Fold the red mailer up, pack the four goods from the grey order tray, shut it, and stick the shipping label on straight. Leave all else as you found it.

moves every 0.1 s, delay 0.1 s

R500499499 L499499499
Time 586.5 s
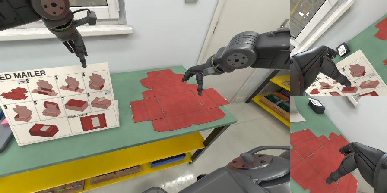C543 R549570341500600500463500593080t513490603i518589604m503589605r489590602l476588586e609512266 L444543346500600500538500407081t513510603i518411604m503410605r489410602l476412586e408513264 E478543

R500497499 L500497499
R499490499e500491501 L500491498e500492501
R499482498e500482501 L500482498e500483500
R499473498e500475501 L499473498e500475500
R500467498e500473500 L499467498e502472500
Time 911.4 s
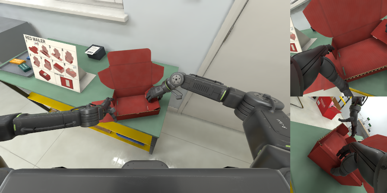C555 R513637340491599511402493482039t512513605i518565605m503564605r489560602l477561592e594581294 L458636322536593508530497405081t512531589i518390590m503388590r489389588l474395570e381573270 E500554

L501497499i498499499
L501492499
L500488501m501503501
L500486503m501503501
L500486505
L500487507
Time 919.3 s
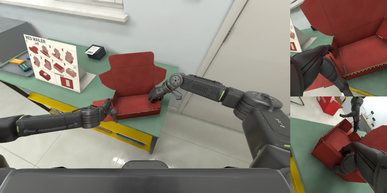C555 R516641341499600509401500486025t513521604i518559605m503559605r489559602l477556592e593581294 L458638322536593509531497405081t512531589i518390590m503389591r489389588l474395570e382575269 E500554

R500501499t500499500i500503500m500503500r500504500l500503500 L506499501497491499500i493496495
R500501499t500499500l500503500 L506500502498489499500
Rt500499500i500501500m500502500r500501500 L506501502499490499500
Rt500499500 L504502501500493500500
L502502500501496500500t499500500m506508504
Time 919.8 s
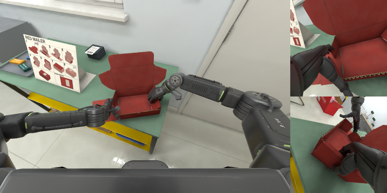C555 R516641341499600509401500486031t512519604i518563605m503563605r489563602l477559592e592581294 L461637323536593512543495410081t512532589i518391590m503388590r489389588l474395570e385577273 E500554

L501503500503497501500i492495495
L501504500504497502500
L502504500504497502500m506509504
Rm500499500 L502504500504497502500t500499500i491495495
L501504500504498502500
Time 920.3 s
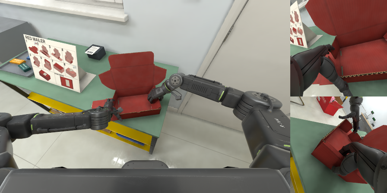C555 R516641341499600509401500486032t512519604i518563605m503563605r489563602l477559592e592581294 L461638324533593518546500411081t511532589i518391590m503388590r489389588l474395570e387580275 E500554

L501503500503498502500i491494495
Lt501499500i491494494
Ri500499500 Lm506509505
hold
Lt502500501
Lt502500501i490494494
R501500499t500501501r500498500l500497500 Li490493493
R504500500t500503501i499500500r500496500 L500501499t501500500
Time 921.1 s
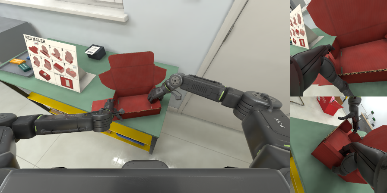C555 R516641341499600509401500486032t512519604i518563605m503563605r489563602l477559592e593581294 L461639324531593521548504412081t513531589i518391590m503389590r489389588l474395570e388581275 E500554

R507500500m500501500r500496500 Lm506510505
Rt500504500r500496500 Lt499500500
R504500500i500498500m500499500r500499500l500503500
Rt501508497i500494499m500496499
Rt502513496i500491499m500495499r500498499 Li489493492m506511505
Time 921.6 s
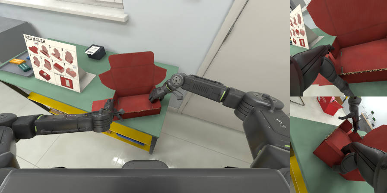C555 R518641341499600509401500486029t512523604i517564605m503564605r489561602l477557592e593581294 L461639324531593521548504412081t514531589i518390590m503388590r489389588l474395570e388582275 E500554

Rt501513496i500491498 Lt499500500
Ri500492498m500495499l500499500
Rt501509498i500493499 Lm507511505
Ri500494499
Rt501508498m500498500l500499500
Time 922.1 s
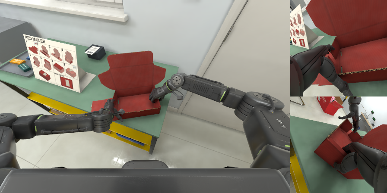C555 R518641341499600509401500486014t513531602i517557604m503558604r489559601l477559592e593581294 L461639324531593521548504412081t512531589i518391590m503389590r489389588l474395570e388582275 E500554

Rt501508498i500494499m500497500 Lm507511505
Rt501508497l500498500
Ri500494499m500497500 Lt501500500i489493492
Rt501507498i500494499m500497500 Lm507511505
Rt501506498l500498499 Li489493491
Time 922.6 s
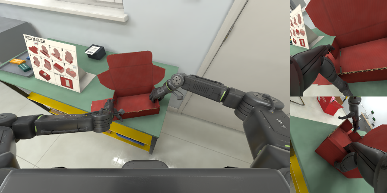C555 R518641341499600509401500486008t513534602i517554605m503556604r489559601l477557592e593581294 L461639324531593521548504412081t512531589i518390590m503389590r489389588l474395570e388582275 E500554

Rt501505499i500495499 Lm507512505
Rt501503499i500497499 Li489492491
R500499499t501504499
R502499499t502515494i500491497m501495498r500498500
R504499499t504526486i499484494m501492496r501497500l500499500 Lt500500499
Lm508512505
